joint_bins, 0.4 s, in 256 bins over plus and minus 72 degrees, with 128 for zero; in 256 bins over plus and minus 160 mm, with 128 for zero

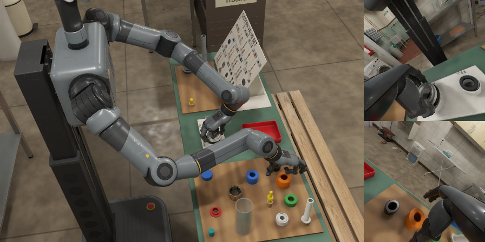R joints 31 34 -33 73 26 -53 33, 696 -268 78, 0 0 -100, 100 -1 0, 96, tips 17 -13 122, 29 106 124, 6 107 124, -13 40 67. L joints 61 16 -72 63 100 -90 -112, 479 -10 50, 0 1 -100, 97 25 0, 51, tips 16 -11 124, 26 -78 125, 6 -79 125, -14 -43 56. Torso joints 777. Base. Camera 283 -1166 1310, 4 71 -70, 99 -14 -8

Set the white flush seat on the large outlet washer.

128 128 128 128 128 128 128 255 128 128 128 128 128 128 128 128 128 128 128 128 126 131 129 131 129 132 135 140 126 145 130 129 119 129 128 119 130 128 128 128 128 128 128 128
